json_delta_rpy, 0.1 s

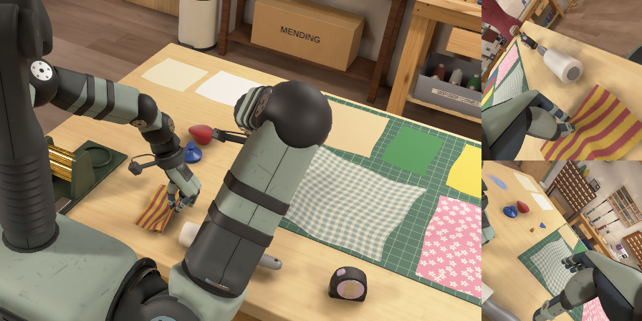R 545 -138 208, 0 0 -100, 100 0 0, 81, tips 13 -10 103, 18 89 104, 3 90 105, -11 90 102. L 547 63 18, -2 20 -98, -9 97 21, 0, tips 11 -28 105, 15 -40 105, 6 -37 59, -8 -35 52. Camera -358 -437 967, 73 29 -61, 43 -90 9

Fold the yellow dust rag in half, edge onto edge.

{}
